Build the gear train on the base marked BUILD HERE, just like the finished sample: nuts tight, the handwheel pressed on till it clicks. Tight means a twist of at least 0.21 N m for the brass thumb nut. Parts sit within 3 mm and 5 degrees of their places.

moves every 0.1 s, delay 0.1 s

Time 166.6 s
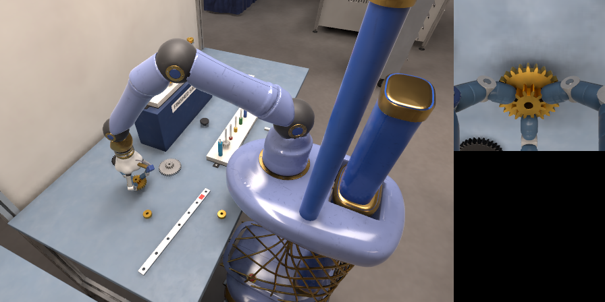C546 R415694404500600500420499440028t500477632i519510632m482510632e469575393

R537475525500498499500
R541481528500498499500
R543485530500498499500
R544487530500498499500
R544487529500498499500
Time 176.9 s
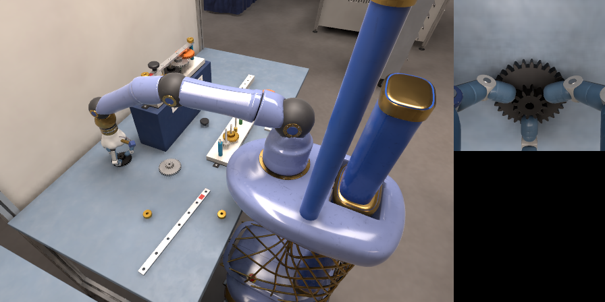C546 R389702438500600500419500441031t500477633i521512633m480512633e460608414

Rt500503497i493496496m506496496
Rt500506497i490494494m508495494
Ri491495495
Ri493496496m507496496
hold
hold
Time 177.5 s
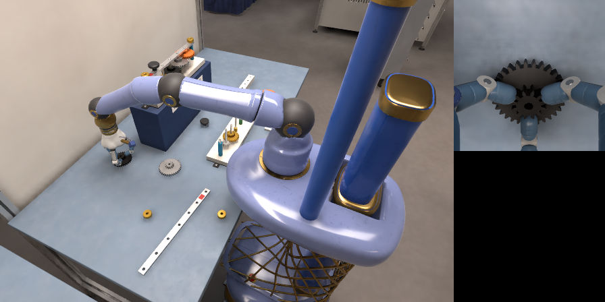C546 R389702438500600500419500441028t500477632i519511632m481511632e460608414

R501491500
R503482500
R513472497i492496495m508496495
R525466493500499500500t500506497i491495495m509495495e511446488
R537468488500498500500t500507496i490494493m510494493
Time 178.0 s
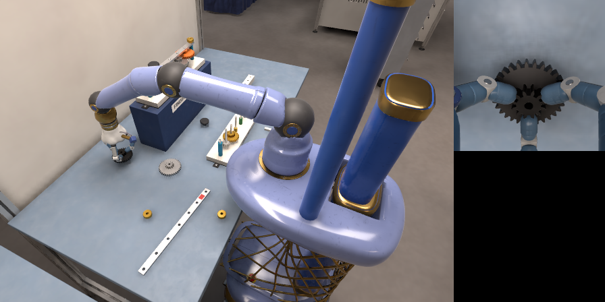C546 R393695437500600500419500441028t500477632i519511632m481510632e461599414

R545476485500498500500m511494493
R550483484500498499500
R552486483500498499500
R552488483500498499500
R552488486499498499500
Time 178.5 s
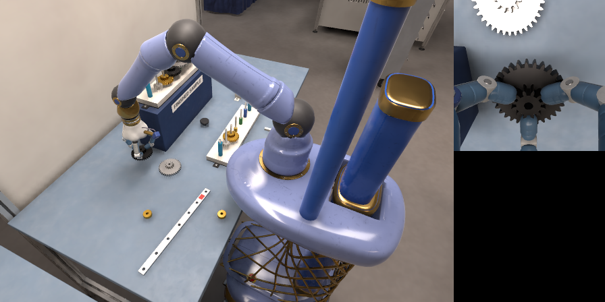C546 R418684429499600500422499438028t500477632i519510632m481510632e473569407

R552488491499498498500
R553488498500498498500
R553488505500498499500
R552487513500498499500
R549487521500498499500e528482508
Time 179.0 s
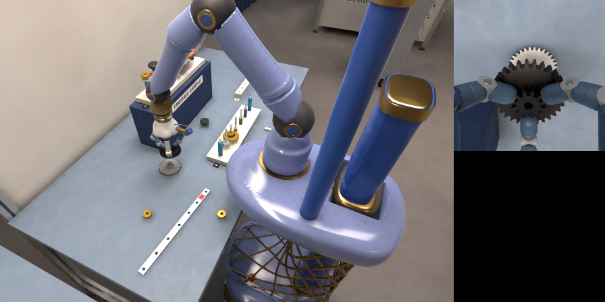C546 R446679428499600500424499435028t500477632i519510632m481510632e489552407

R546488527500498499500e526486510
R544489532499498499500e525489514
R542490535500498499500
R542490536500498499500
R542489536500498499500
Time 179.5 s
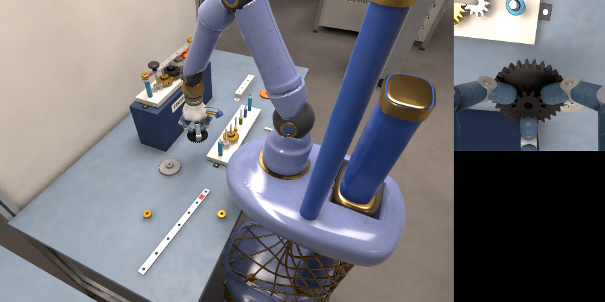C546 R470673445499600500427499432028t500477632i519510632m481510632e504544413

R542490536500498499500
R541491535
R541491535501498499500
R541492535
R539496533500498499500
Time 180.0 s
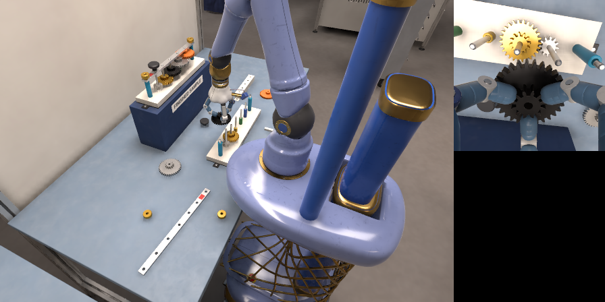C546 R492668464500600500430500429028t500477632i519510632m481510632e516541420

R535500529
R524506520
R512510510501500500500
R503507504
hold
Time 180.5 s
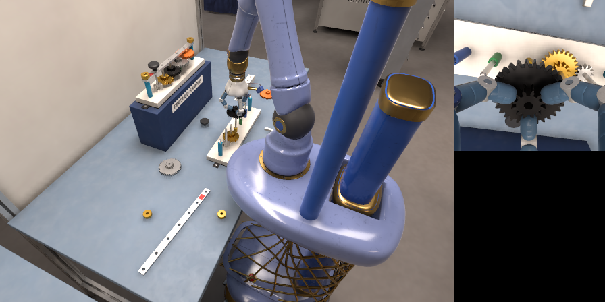C546 R505671475500600499431499428028t500477632i519510632m481510632e520543428

hold
R500506499501506500500
R499514499502510500500
R499514499501507500500
R500509500500503500500
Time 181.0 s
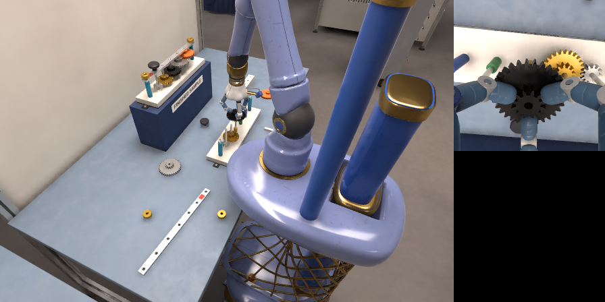C546 R505676475500600501425501434028t500477632i519510632m481510632e518544431

R501504500i490493493m511493492
hold
hold
hold
R500505500
R500513500
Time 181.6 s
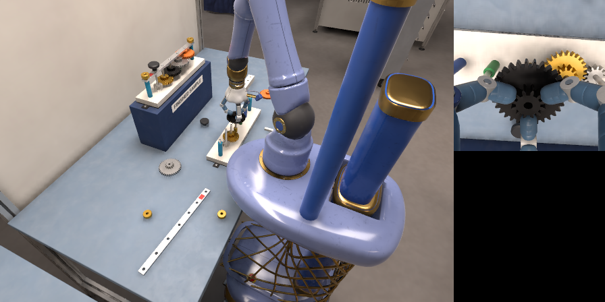C546 R505678475500600501424501435028t500477632i519510632m481510632e517546433

R500519500
R500520500
R500517499
R500512499
R501509499
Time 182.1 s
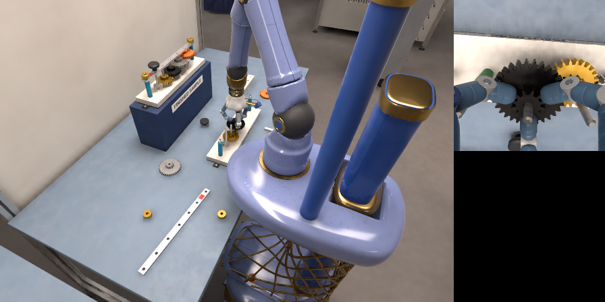C546 R505687475500600501424501435028t500477632i519510632m481510632e514551440

R500507500
hold
hold
hold
R500500500t500506497i493495495m508495495
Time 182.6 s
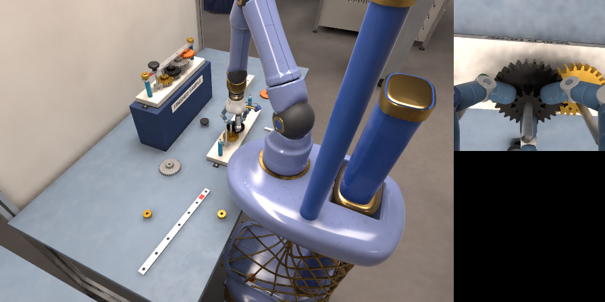C546 R505691475500600501424501435028t500477632i519510632m481510632e513553443

R500499500t500502499i497498498m503498498
Rt500499500i501500500m499500500
Rt500498500i501501500m499501500
Rt500498500i502501500m498501500
Rt500497500i502501500m498501500
Rt500495500i505503500m495503500
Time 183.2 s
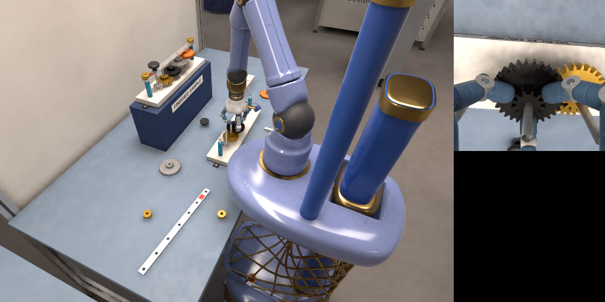C546 R505691475500600501424501435031t500475632i520511632m480511632e513553443

Rt500495500i506504500m494504500
hold
R500494500
R500485500i501501501
R501473500e503484477
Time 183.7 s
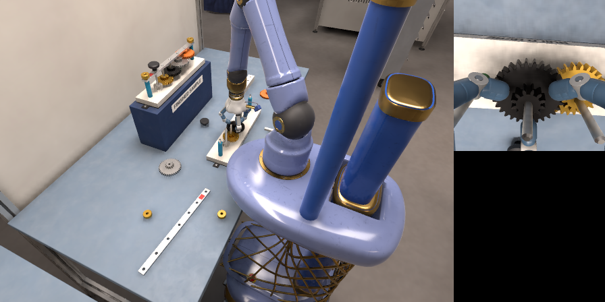C546 R505690475500600501424501435045t500469632i526514632m474514632e514553442

R500463500m500501501
R496462497
R491468494
R480480486
R469494478500501500500
